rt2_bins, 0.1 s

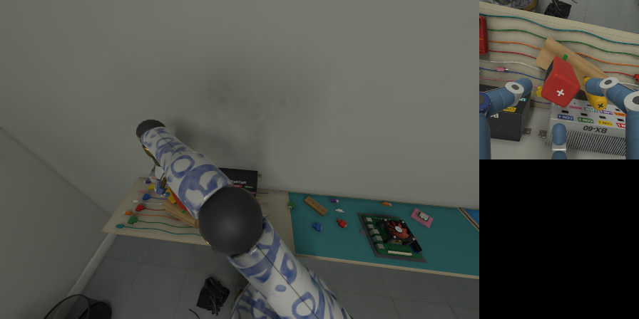R 232 543 250, 0 0 -100, 2 100 0, 68, tips 0 -42 147, 36 21 147, -36 21 146. Base. Head 25 45. Camera 14 186 753, 64 30 -71, 42 -91 0

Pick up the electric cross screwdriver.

0 128 128 128 128 128 128 132 128 128 128 128 128 128 128 128 128 128 128 128 128 128
